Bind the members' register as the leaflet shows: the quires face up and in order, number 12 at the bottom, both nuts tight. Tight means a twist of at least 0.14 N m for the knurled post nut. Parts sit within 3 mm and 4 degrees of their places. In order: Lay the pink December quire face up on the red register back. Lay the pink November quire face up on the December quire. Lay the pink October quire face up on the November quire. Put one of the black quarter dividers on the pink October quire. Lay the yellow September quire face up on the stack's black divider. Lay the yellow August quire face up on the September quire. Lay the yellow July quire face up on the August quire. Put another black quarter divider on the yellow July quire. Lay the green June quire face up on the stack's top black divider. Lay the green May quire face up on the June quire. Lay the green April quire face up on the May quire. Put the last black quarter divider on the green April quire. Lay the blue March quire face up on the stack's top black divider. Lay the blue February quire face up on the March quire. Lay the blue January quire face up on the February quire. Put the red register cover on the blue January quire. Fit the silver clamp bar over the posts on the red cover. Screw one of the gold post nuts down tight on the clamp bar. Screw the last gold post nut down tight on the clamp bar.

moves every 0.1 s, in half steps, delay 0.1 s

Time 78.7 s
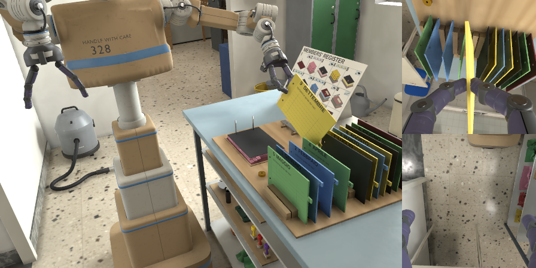C527 R397574463500600500594500533126t500426646i500574647e361503505 L566604518521573435586518547000t500507645i500493646e547563615

L450506533479480522500e492490561
L447510533477480522500e482514563
L450514533477482522500e468550558
L453518535475482521500e450578560
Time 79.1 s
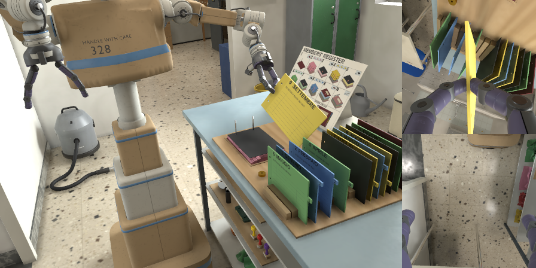C527 R397574463500600500594500533126t500426646i500574647e361503505 L556606524520566427574539555000t500507645i500493646e545562629

L459518535474482519500
L460520534472484521500
L460524534472486521500
L461524532471486519500
